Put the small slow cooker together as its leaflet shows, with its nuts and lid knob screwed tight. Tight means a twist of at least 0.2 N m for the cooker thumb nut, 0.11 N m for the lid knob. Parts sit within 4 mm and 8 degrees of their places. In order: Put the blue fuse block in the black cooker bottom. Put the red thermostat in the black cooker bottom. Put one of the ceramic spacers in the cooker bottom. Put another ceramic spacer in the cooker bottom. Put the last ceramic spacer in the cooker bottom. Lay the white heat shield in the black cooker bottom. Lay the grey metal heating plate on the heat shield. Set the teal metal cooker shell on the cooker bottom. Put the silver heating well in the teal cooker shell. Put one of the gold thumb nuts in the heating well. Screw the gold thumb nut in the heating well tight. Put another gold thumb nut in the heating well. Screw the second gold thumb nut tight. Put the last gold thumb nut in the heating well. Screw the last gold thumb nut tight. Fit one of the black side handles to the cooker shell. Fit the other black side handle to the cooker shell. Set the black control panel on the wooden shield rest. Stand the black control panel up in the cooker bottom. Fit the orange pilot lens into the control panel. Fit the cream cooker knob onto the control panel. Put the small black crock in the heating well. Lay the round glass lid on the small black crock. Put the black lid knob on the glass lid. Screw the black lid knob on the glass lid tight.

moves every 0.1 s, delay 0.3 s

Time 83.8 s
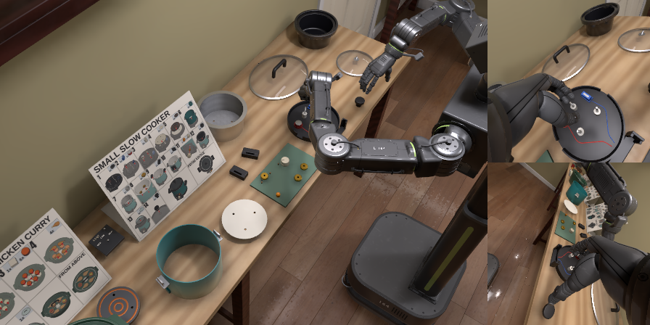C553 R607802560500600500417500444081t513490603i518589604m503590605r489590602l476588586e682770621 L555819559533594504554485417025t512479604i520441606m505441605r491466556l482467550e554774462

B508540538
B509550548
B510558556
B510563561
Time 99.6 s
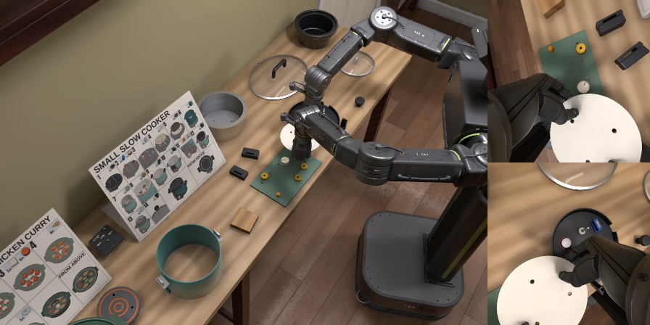C553 R546832546478579443520561577008t513527604i518550605m504546605r490547602l477548592e610761594 L538832516509579560521439577008t513472604i518449605m503454606r489451602l477453592e580762447

hold
hold
hold
hold
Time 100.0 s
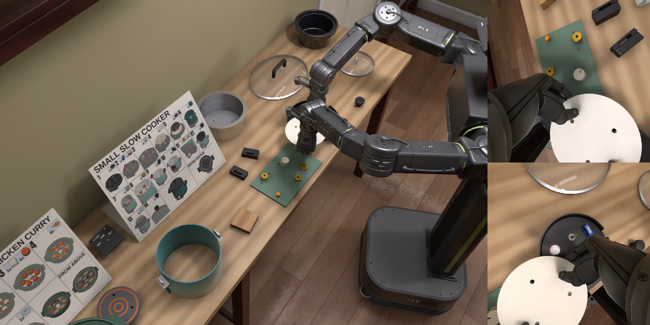C553 R548832549478579443520561577008t513527605i518550605m503546606r490547602l477548592e612761597 L540832519509579560520439577008t513472604i518449605m503454606r489451602l477453592e582762450

R506498508501501500500 L505498509499501500500t499489497
R509498515501502500500 L507498517499502500500
R513497524501503500500 L510497526499503500500
R516495531501504500500 L513496534499504501500
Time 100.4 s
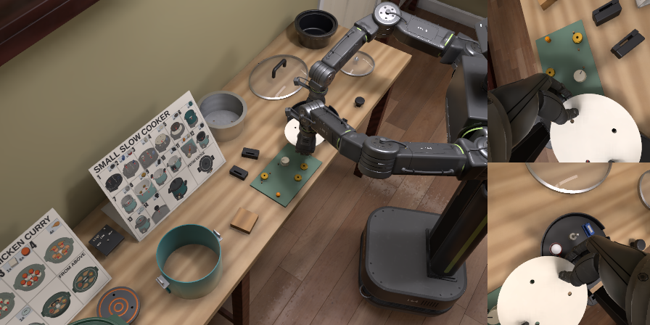C553 R548832549478579443520561577009t513527605i518550605m503546606r490547602l477548592e612761598 L540832519509579560521439577008t513472604i518449605m503454606r489451602l477453592e582762450

R519493536501505500500 L515494539499504501500e501495536
R521492538501505500500 L516493541499505501500e503491540
R521491539500505500500 L516492542499505500500e505492540
R520492538500504499500 L516493541499505500500e505498539
